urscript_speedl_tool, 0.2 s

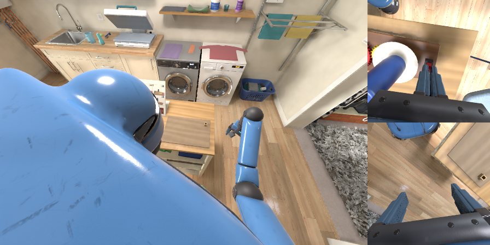R 303 648 330, 0 100 0, -67 0 74, 94. L -509 794 513, 0 100 -2, -98 0 19, 6. Base. Camera 886, 0 83 56, 100 0 0

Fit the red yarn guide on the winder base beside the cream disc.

speedl(in_tool([0.000, 0.000, 0.000, 0.00, 0.00, 0.00]), a=5) # right
rq_move(0) # right
speedl(in_tool([-0.009, 0.011, 0.000, 0.00, 0.00, 0.00]), a=5) # left
rq_move(254) # left
set_base([0.000, 0.000, 0.00])
